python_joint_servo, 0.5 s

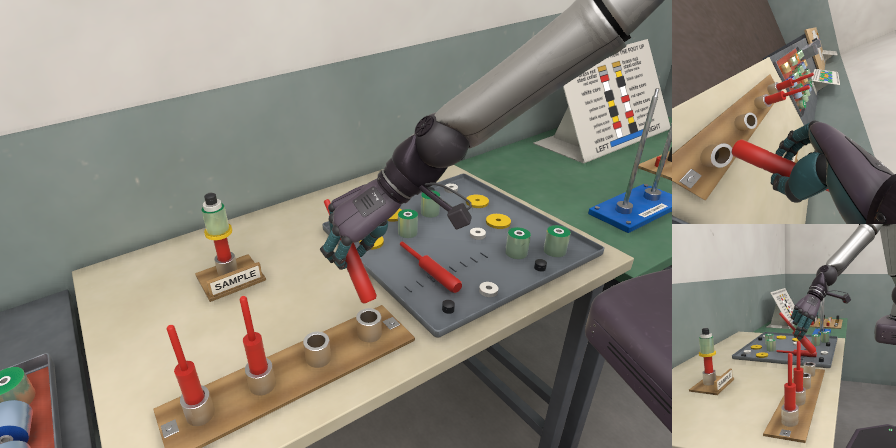R joints -50 25 7 107 63 15 -119, 327 470 158, 41 14 -90, -32 95 0, 22, tips 15 27 124, 24 65 125, 6 64 125, -10 42 56, -22 42 51. Torso joints 630. Base. Camera -308 597 628, 83 -14 -53, -21 -97 -7
arm.servo_j([-0.865, 0.429, 0.129, 1.871, 1.092, 0.257, -2.082])
arm.gripper.move(0.022)
arm.move_thumb(0.015, 0.027, 0.124)
arm.move_index(0.024, 0.065, 0.125)
arm.move_middle(0.006, 0.064, 0.125)
arm.move_ring(-0.010, 0.042, 0.056)
arm.move_little(-0.022, 0.042, 0.051)
torso.move(0.630)
base.move(0.000, 0.000, 0.000)

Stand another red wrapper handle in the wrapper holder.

arm.servo_j([-0.733, 0.505, 0.650, 1.898, 0.959, -0.389, -2.150])
arm.gripper.move(0.007)
arm.move_thumb(0.017, 0.044, 0.119)
arm.move_index(0.023, 0.055, 0.123)
arm.move_middle(0.006, 0.056, 0.122)
arm.move_little(-0.021, 0.042, 0.051)
